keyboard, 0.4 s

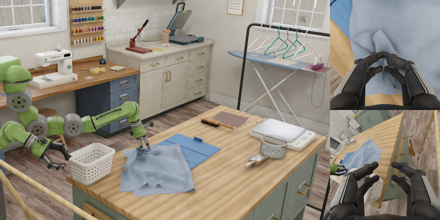R -403 840 1491, 85 53 -1, -31 48 -82, 28, tips 19 -22 146, 18 22 147, -18 22 147, -18 -22 147. L -63 972 1912, 35 94 7, 18 0 -98, 0, tips 18 2 146, 18 -6 147, -18 -11 143, -18 5 142. Camera 1924, 2 36 93, 100 -5 0

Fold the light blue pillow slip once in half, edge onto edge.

L> a22 f3 w4
